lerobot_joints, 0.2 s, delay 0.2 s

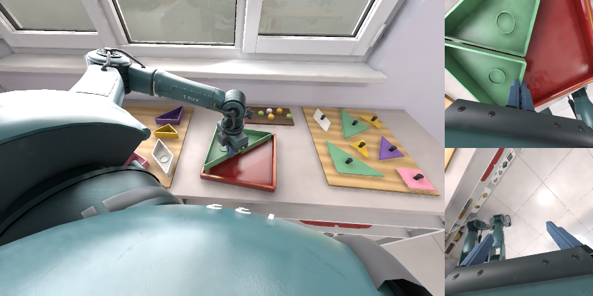R joints 47 91 -17 125 -71 114 -142, 287 -385 310, 0 0 -100, 0 -100 0, 110. L joints 81 61 -100 116 -102 76 -140, 387 260 61, 0 0 -100, -29 -96 0, 2. Torso joints 341. Base. Head 40 50. Camera 88 50 524, 49 41 -77, 64 -77 0
{"right_j1.pos": 47.0, "right_j2.pos": 91.1, "right_j3.pos": -16.8, "right_j4.pos": 124.9, "right_j5.pos": -70.9, "right_j6.pos": 113.9, "right_j7.pos": -141.6, "right_grip.pos": 100, "left_j1.pos": 80.7, "left_j2.pos": 61.5, "left_j3.pos": -99.8, "left_j4.pos": 116.5, "left_j5.pos": -102.3, "left_j6.pos": 76.1, "left_j7.pos": -140.2, "left_grip.pos": 2, "t1.pos": 340.8, "forward.pos": 0.0, "left.pos": 0.0, "turn_left.pos": 0.0, "pan.pos": 39.9, "tilt.pos": 50.0}

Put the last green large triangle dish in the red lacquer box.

{"right_j1.pos": 47.0, "right_j2.pos": 91.3, "right_j3.pos": -16.9, "right_j4.pos": 124.9, "right_j5.pos": -70.8, "right_j6.pos": 113.8, "right_j7.pos": -141.7, "right_grip.pos": 100, "left_j1.pos": 79.0, "left_j2.pos": 60.6, "left_j3.pos": -100.5, "left_j4.pos": 115.2, "left_j5.pos": -104.0, "left_j6.pos": 74.5, "left_j7.pos": -140.0, "left_grip.pos": 0, "t1.pos": 340.8, "forward.pos": -0.3, "left.pos": 0.1, "turn_left.pos": 0.0, "pan.pos": 39.9, "tilt.pos": 50.0}
